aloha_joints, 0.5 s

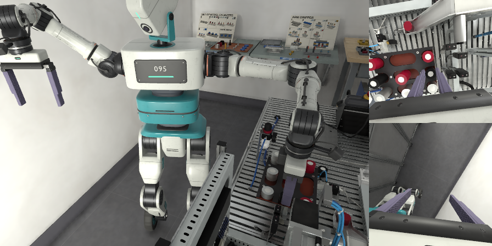R joints -11 132 28 98 -48 95 -155, 386 -356 363, 0 0 -100, 0 -100 0, 128. L joints 99 61 -101 78 95 -88 88, 510 434 127, 0 0 -100, 95 -32 0, 34. Torso joints 351. Base. Camera 1064 218 716, -84 -12 -52, -12 99 -4
[1.724, 1.058, -1.768, 1.361, 1.655, -1.527, 1.542, 0.26, -0.196, 2.301, 0.495, 1.704, -0.829, 1.659, -2.714, 1.00, 0.351, 0.000, 0.000, 0.000]

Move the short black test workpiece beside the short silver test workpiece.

[1.719, 1.060, -1.768, 1.364, 1.653, -1.522, 1.543, 0.41, -0.196, 2.302, 0.495, 1.704, -0.830, 1.659, -2.714, 1.00, 0.351, 0.000, 0.000, 0.000]
